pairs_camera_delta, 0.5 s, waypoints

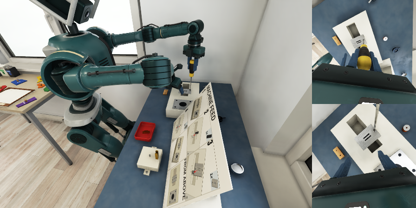R 122 -87 872, 39 43 81, 74 37 -55, 80. L 209 -209 818, 7 79 61, 64 44 -63, 29. Base. Camera 577, -7 -78 -62

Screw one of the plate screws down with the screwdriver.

R: position x=+0 y=+0 z=+0 | L: position x=-1 y=+2 z=+0 rotation rx=+4.9 ry=+54.3 rz=+42.7 grip=-29 | base forward=+0 left=+0 turn_left=+0.0
